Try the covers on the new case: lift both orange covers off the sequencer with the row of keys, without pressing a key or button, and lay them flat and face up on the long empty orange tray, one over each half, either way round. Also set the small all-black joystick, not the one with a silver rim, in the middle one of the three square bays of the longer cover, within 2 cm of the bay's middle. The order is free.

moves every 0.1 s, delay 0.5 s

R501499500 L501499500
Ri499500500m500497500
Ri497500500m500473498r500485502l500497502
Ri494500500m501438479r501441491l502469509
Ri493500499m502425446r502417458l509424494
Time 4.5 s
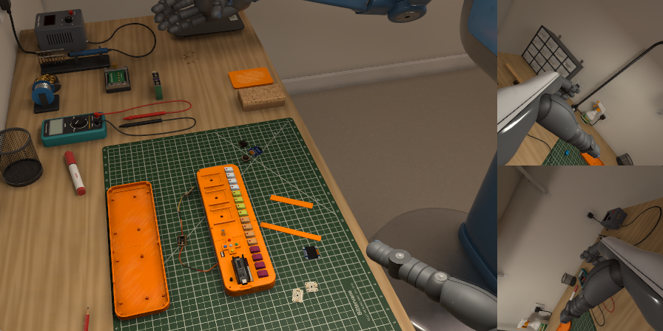C543 R460635533458502409411519542136t521485675i530648677m506649678r482650673l460647646e613662610 L524612323415515550551497586136t521515675i530352677m506351678r482350673l460353646e663678361

Rm503448440r503433425l510416454
Rm502480460r502472437l506449436
Rr501496469l501488453
Rm500499491r501500493l500502480
Ri500501500r500500497l501502492
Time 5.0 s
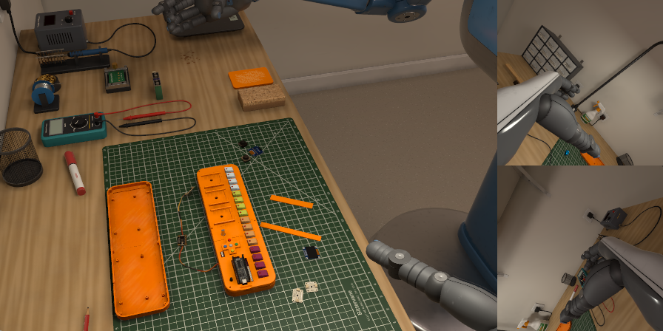C543 R460635533458502409411519542117t521484675i525648677m506597664r483604669l462623654e613662610 L524612323415516550551497586136t521515675i530352677m506351678r482350673l460353646e663678361

R502499495501499500500t500503501i500498500r500500498
R504501486502499500500t500507501i500497500
R507503472505497501500t500510501i500495500
R510505459507495501500t500506500i500495500
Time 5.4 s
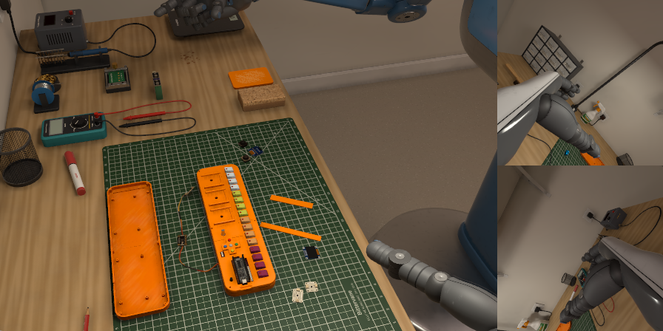C543 R460635533458502409411519542097t521484675i522643678m509562611r485557596l469554590e613662610 L524612322415515550551497586136t521515675i530352677m506351678r482350673l460353646e663678361

R512504451509494501500t500505500
R513506448511493501500t500507501i500493501m500500498r500500499l500500499
R512505447513492501500t499502500i499500500m500500499r500501500l500499500
R512505447513492501500l501500500
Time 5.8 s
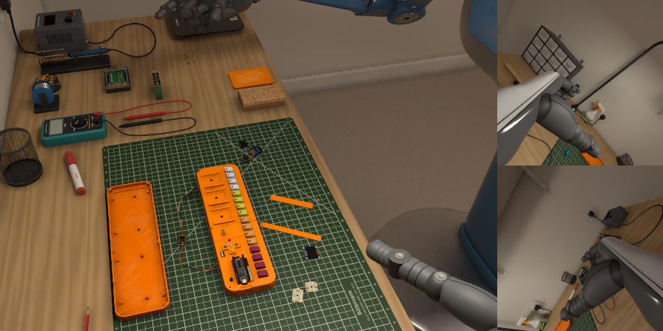C543 R461636529459504409411518541090t522490677i522640678m509562606r486557594l470556585e613662609 L524612323415516550551497586136t521515675i530352677m506351678r482350673l460353646e663678361

R512505447514491501500m500500501r500500501l501500500e469500490
R513506446515490501500t500499500e464497491
R512506447515490501500e460496489
R512506446515490501500
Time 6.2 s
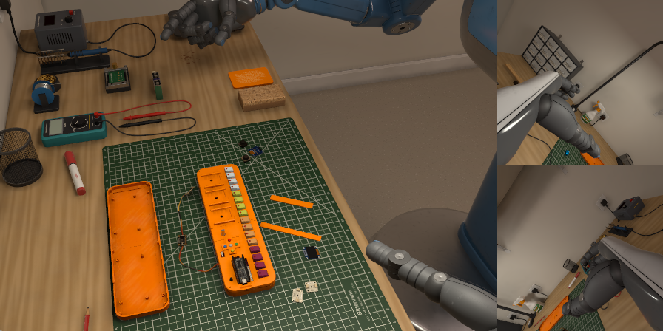C543 R465639508467517407407511535078t522498677i522633679m509562605r486557593l470556584e608667602 L524613322415516550551497586136t521515675i530352677m506351678r482350673l460353646e663678361

R512504446516490501500
R512504446516489501500
R512505445516489501500
R512506445516490501500
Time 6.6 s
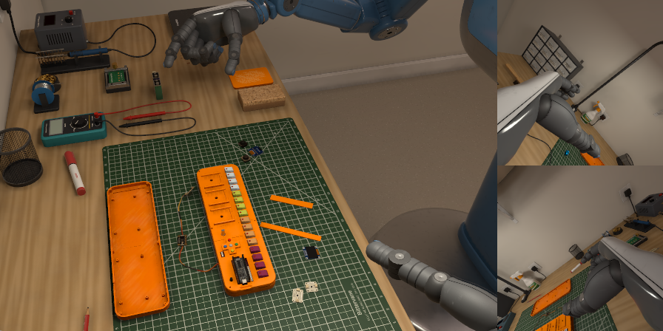C543 R471643485478535409403504524081t521497677i521636678m509562605r486557594l470555585e596668597 L524613322415516550551497586136t521515675i530352677m506351678r482350673l460353646e663678361

R513505445516490501500
R513505445516490501500
R513505445515490501500e458490456
R512506445514491501500e462489453
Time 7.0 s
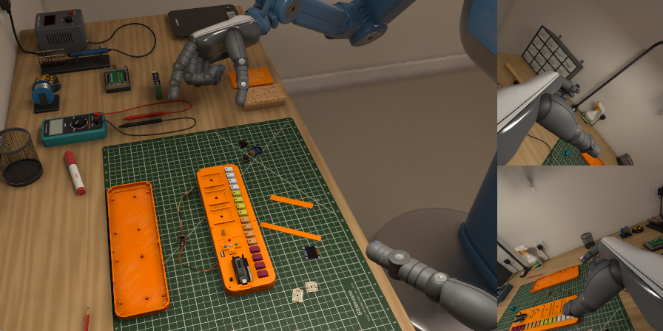C543 R476647463490554417401498510081t521497677i521636678m509562605r486557594l470555585e579668588 L524613322415516550551497586136t521515675i530352677m506351678r482350673l460353646e663678361

R512506445513491501500e466489450
R513506445512492501500e470489447
R513506446511493501500e475488447
R514507446510493501500e480488446
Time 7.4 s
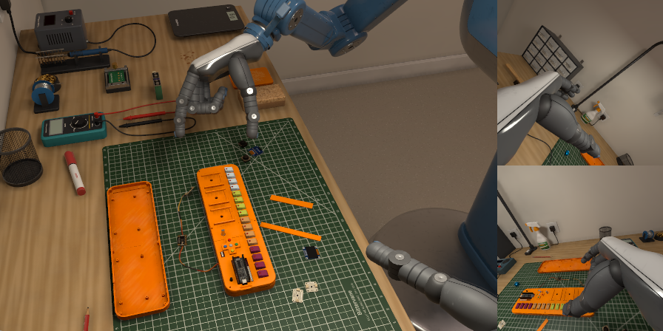C543 R481651440500572431400496495081t521497677i521636678m509562605r486557594l470555585e561666571 L524613322415516550551497586136t521515675i530352677m506351678r482350673l460353646e663678361

R512512450508495501500e488492451
R511522456505497501500e498499460
R508525468502499501500e505504474
R506523481
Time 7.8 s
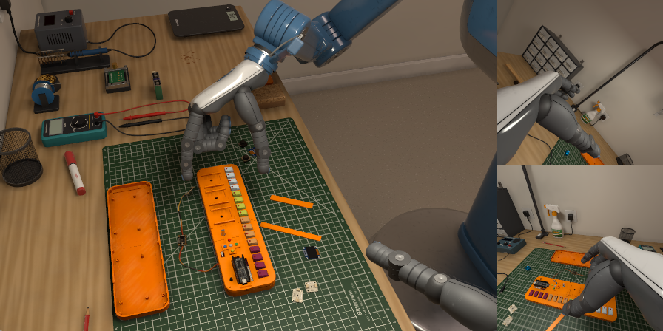C543 R486655420507583444401497484081t521497677i521636678m509562605r486557594l470555585e547662551 L524613322415516550551497586136t521515675i530352677m506351678r482350673l460353646e663678361

R503515493
hold
R500500502
hold
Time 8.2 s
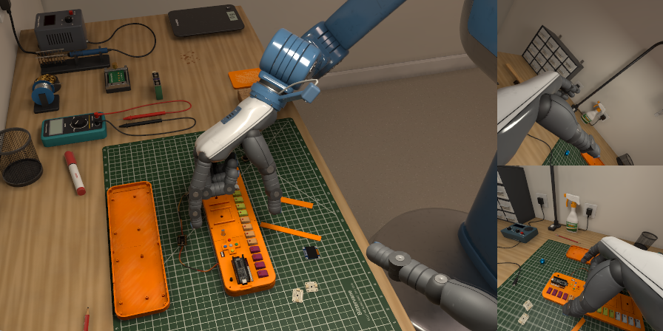C543 R491661399510589456403499476081t521497677i521636678m509562605r486557594l470555585e541658531 L524613322415515550551497586136t521515675i530352677m506351678r482350673l460353646e663678361

R501500501
hold
hold
R501498502
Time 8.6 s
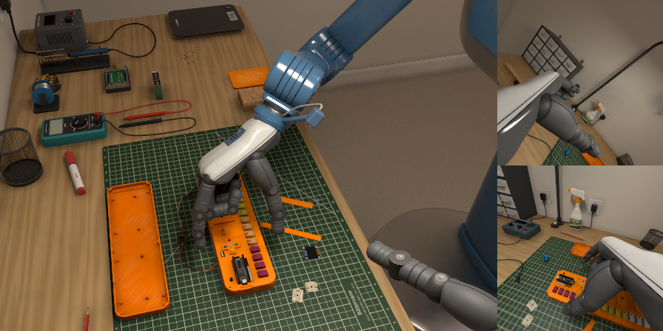C543 R492668393510589456403498476081t521497677i521636678m509562605r486557594l470555585e544660528 L524613322415515550551497586136t521515675i530352677m506351678r482350673l460353646e663678361

R501498503
hold
hold
hold
R502505502t500502500i500499500
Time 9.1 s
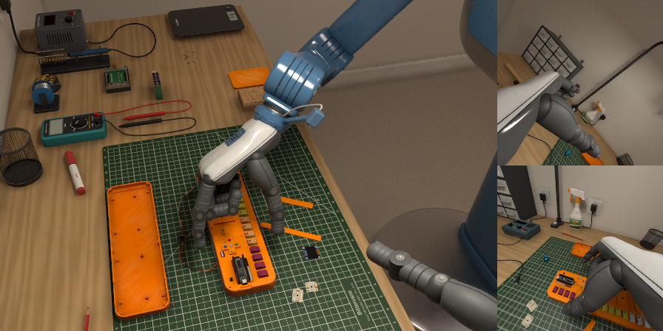C543 R492668393509589456403498476081t521497677i521636678m509562605r486557594l470555585e544661528 L524613322415515550551497586136t521515675i530352677m506351678r482350673l460353646e663678361

R502512504t500505500i500496500
R502521505
R502524505t500504500i500496500
R502522503t500503500i500497500m500500499r500500499
R501516502t501511501i501490501m500500496r500501496l500501497
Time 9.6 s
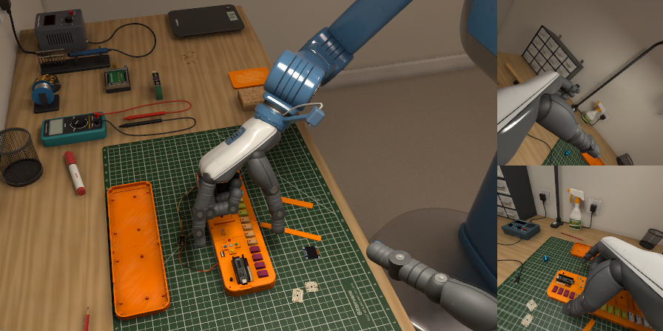C543 R492668394509589456403498476081t521497677i521636678m509562605r486557594l470555585e544661528 L524613322415515550551497586136t521515675i530352677m506351678r482350673l460353646e663678361

R500508501t501500500i500501500m501500500r500500499l500500501
Rt500498500i500502500m500500502r500500501l500500501
Ri500504499
hold
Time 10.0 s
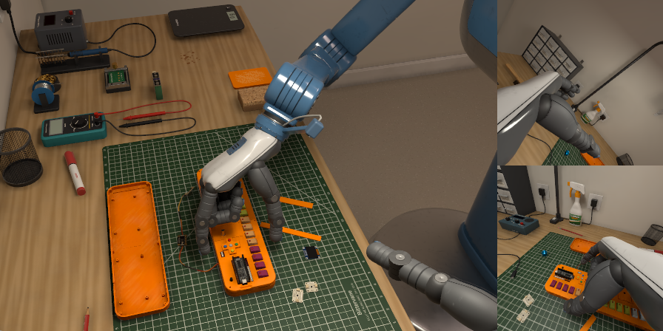C543 R493676395510589456403498476073t521502677i521631678m509562605r486557594l470555585e547664531 L524613322415515550551497586136t521515675i530352677m506351678r482350673l460353646e663678361

hold
hold
R501498501
hold
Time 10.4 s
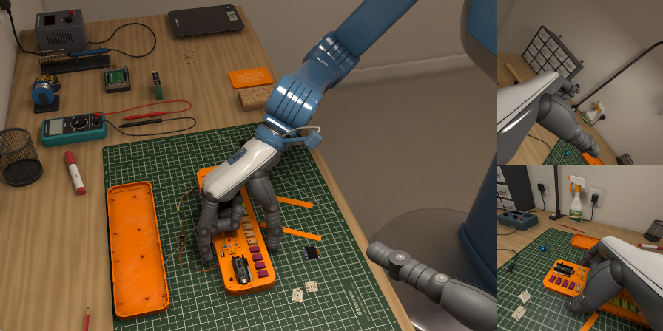C543 R493681395510589456403498476069t522505677i521629679m509562605r486557593l470556584e549665532 L524613322415515550551497586136t521515675i530352677m506351678r482350673l460353646e663678361

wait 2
Rt500502499i500496500
Rt500505499i500492500
Rt500508500i500490500
Rt500510500i500490500
Rt500511500i500494500
Rt500502500i500497500m500500499
Rt500506500i500492500m500500496r500500497l501500498
